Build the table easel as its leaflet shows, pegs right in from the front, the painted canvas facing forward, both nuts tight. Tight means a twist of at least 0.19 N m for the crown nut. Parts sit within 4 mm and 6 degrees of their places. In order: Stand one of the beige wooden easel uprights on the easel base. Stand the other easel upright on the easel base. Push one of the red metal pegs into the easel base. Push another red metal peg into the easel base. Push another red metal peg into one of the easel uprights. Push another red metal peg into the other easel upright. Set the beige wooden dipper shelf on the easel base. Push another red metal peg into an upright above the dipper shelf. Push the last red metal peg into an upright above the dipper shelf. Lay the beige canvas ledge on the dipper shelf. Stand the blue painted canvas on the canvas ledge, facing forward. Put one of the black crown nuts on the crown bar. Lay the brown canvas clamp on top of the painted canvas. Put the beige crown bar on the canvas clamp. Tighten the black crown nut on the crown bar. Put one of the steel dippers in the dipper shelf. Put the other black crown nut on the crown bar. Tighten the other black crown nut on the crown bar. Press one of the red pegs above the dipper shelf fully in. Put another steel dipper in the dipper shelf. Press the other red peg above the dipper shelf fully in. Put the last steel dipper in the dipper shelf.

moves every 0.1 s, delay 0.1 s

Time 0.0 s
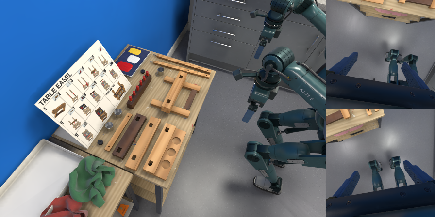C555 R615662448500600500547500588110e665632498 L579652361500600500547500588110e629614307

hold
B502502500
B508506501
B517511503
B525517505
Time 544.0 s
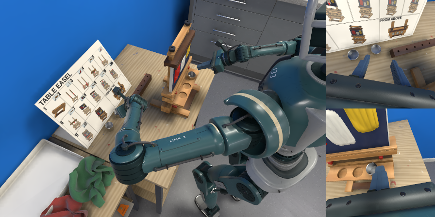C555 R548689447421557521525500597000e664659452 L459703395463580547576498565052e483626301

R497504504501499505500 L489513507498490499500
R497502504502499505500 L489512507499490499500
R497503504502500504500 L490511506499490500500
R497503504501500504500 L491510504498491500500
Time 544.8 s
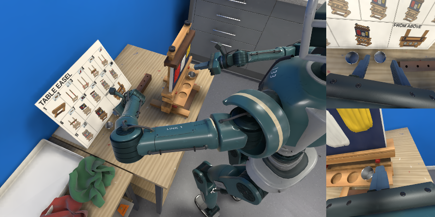C555 R544692450415547522525500597000e666664449 L452711400454582534559500581052e480630315

R494506501
R496503501
hold
hold
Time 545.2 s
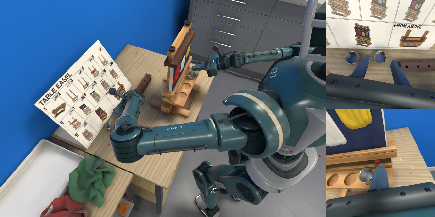C555 R542694451415547522525499597000e664666448 L452711400454582534559500581052e480630316

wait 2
R500500500
R499500500
R498500500
R497500501
R496500501
R496500501
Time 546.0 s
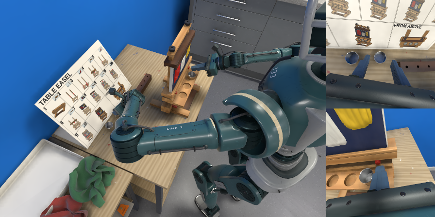C555 R541694451415547522525499597000e662666448 L452711400454582534559500581052e480630316

hold
R498500500
R498500500
hold
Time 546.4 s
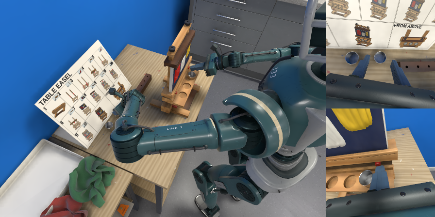C555 R540694451415547522525499597000e662666448 L452711400454582534559500581052e480630316

R499500501
hold
hold
R499500500
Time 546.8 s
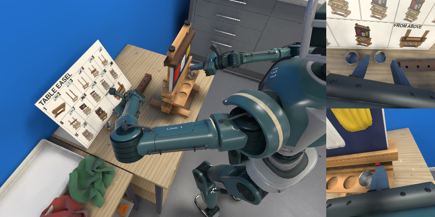C555 R540694451415547522525499597000e661666449 L452711400454582534559500581052e480630316

R498500500
hold
R498500501
hold
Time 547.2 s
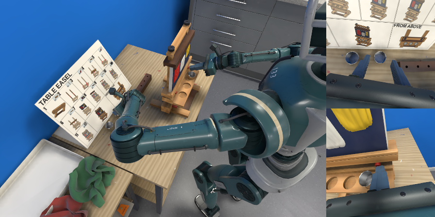C555 R539694451415547522525499597000e661666449 L452711400454582534559500581052e480630316

R497500501
R497500501
hold
R497500501
